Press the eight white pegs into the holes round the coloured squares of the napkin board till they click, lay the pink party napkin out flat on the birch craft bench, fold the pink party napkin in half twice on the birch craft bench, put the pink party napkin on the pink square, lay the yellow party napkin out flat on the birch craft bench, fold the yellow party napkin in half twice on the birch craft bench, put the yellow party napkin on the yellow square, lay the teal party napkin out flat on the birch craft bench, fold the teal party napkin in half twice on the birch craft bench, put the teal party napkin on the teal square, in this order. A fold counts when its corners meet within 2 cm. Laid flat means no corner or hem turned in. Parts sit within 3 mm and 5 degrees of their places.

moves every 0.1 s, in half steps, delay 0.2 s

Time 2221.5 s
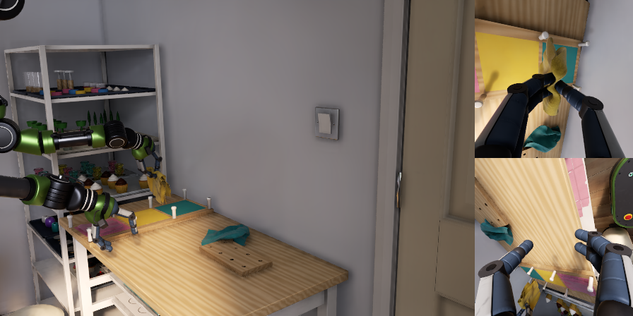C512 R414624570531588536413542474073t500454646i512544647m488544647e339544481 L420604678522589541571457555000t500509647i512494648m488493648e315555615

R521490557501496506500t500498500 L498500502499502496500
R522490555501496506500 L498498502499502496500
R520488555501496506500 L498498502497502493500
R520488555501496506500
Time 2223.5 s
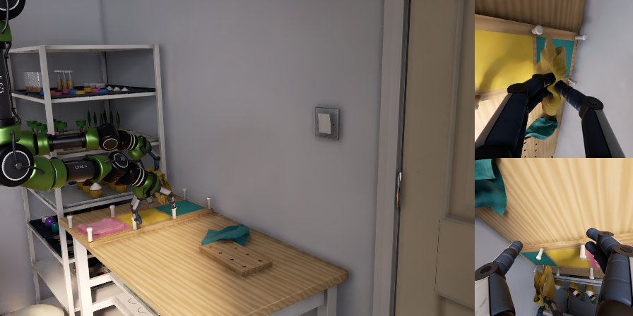C512 R431622620512589544408526472100t500441646i512558647m488558647e363557519 L420604681536587535569450553000t500509647i512494648m488493648e310556615

R517506558507502507500 L498498502499502494500
R517504556507502507500 L495498503499502496500
R517506556507502507500 L495498503497502495500
R518506554507502507500 L495500503497502495500
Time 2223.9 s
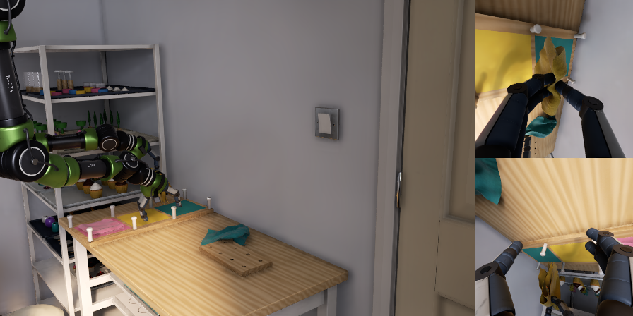C512 R434624630508587548406523474100t500441646i512558647m488558647e369556528 L420605682539586534568448552000t500509647i512494648m488493648e309556615

R517506546507500505500 L498500502499502496500
R513504535505500503500
R508502520 L500500500500502498500
L498498498
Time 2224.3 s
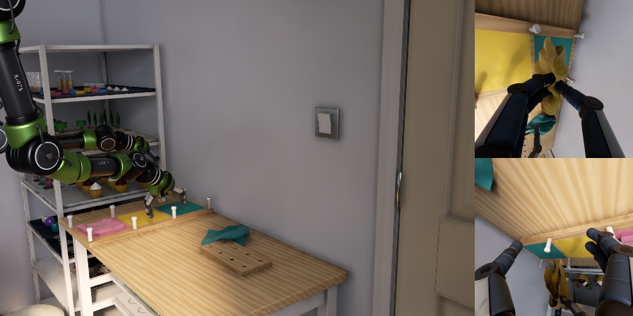C512 R437625640505586551405520475100t500441646i512558647m488558647e374555536 L419605683542585532567448552000t500509647i512494648m488493648e308556614

hold
hold
hold
hold
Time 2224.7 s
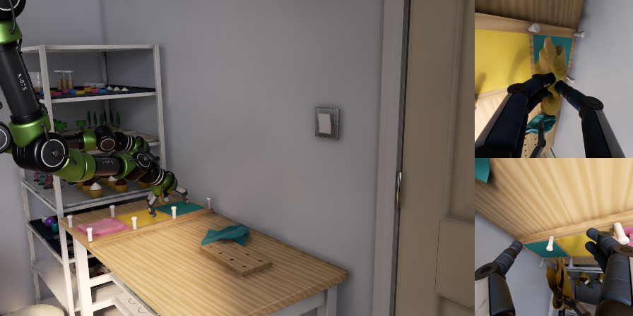C512 R438626642504585552405520475100t500441646i512558647m488558647e376554539 L419605683543585532567447552000t500509647i512494648m488493648e308556614

hold
L506502501
L511504504
L515506505
L519506506
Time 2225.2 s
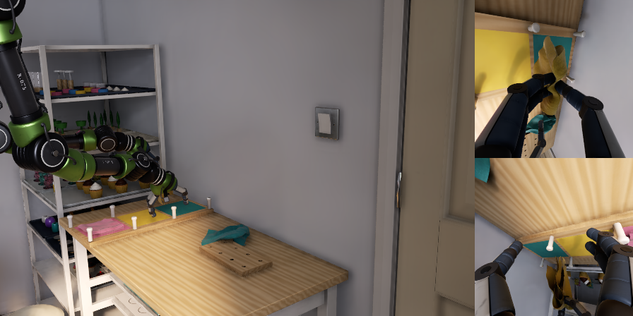C512 R438626643504585552405520475100t500441646i512558647m488558647e376554539 L420605683543585532567447552000t500509647i512494648m488493648e308556615

L521508506
L523508507
L523510509
L525508509
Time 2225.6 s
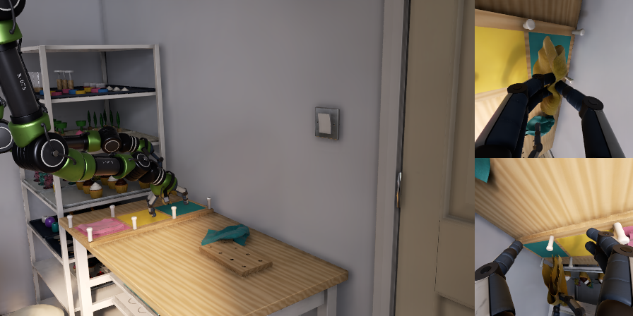C512 R438626643504585552405520475100t500441646i512558647m488558647e376554539 L423607684542585532567447552000t500509647i512494648m488493648e312555616

L525508509
L523510509
L523508509
L521510506
